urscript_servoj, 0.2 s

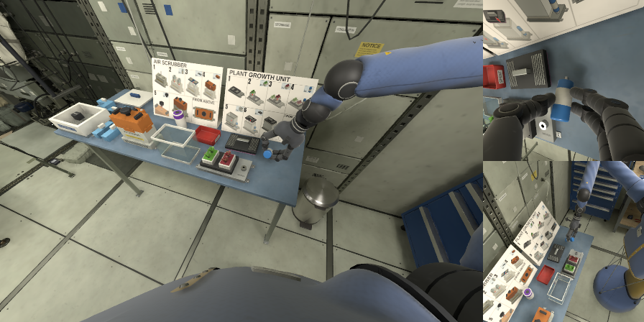R joints 116 52 -119 136 -51 -6 -69, 603 -141 72, 24 35 -91, -44 -79 -42, 24, tips 0 -25 176, 15 20 177, -15 22 179. Torso joints 581. Camera 132 -8 576, 64 -1 -77, -2 -100 0
servoj([2.0254, 0.9091, -2.0692, 2.3813, -0.8958, -0.1023, -1.2091])
rq_move(215)
set_thumb([0.000, -0.025, 0.176])
set_index([0.015, 0.020, 0.177])
set_middle([-0.015, 0.022, 0.179])
set_torso([0.581])

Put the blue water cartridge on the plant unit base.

servoj([1.9868, 0.9586, -2.0391, 2.3430, -0.7875, 0.0712, -1.0871])
rq_move(240)
set_thumb([0.000, 0.002, 0.164])
set_index([0.015, 0.002, 0.169])
set_middle([-0.015, -0.005, 0.168])
